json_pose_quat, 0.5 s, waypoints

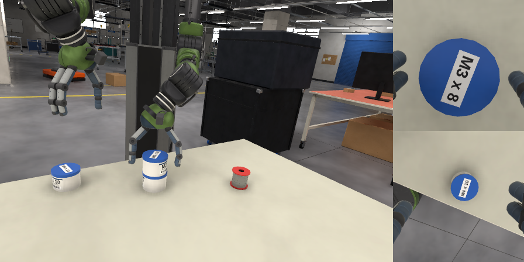R 590 60 1005, 9 6 -99, 97 -22 7, 101, tips 0 -59 147, 12 60 148, -12 60 148. L 535 239 864, 27 8 -96, 28 -96 0, 107, tips 0 63 145, 12 -61 147, -12 -62 147. Camera 1125 421 1163, -94 -12 -32, -16 98 10
{"right": {"position": [0.590, 0.060, 1.005], "rotation": [0.005, 0.779, 0.625, 0.051], "gripper": 0.101, "thumb": [0.000, -0.059, 0.147], "index": [0.012, 0.060, 0.148], "middle": [-0.012, 0.060, 0.148]}, "left": {"position": [0.535, 0.239, 0.864], "rotation": [0.020, -0.981, -0.138, -0.138], "gripper": 0.107, "thumb": [0.000, 0.063, 0.145], "index": [0.012, -0.061, 0.147], "middle": [-0.012, -0.062, 0.147]}}

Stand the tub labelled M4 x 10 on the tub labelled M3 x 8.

{"right": {"position": [0.590, 0.049, 0.970], "rotation": [0.001, 0.870, 0.485, 0.087], "gripper": 0.108, "thumb": [0.000, -0.064, 0.146], "index": [0.012, 0.062, 0.147], "middle": [-0.012, 0.062, 0.147]}, "left": {"position": [0.534, 0.241, 0.914], "rotation": [0.020, -0.980, -0.145, -0.137], "gripper": 0.108, "index": [0.012, -0.062, 0.147]}}
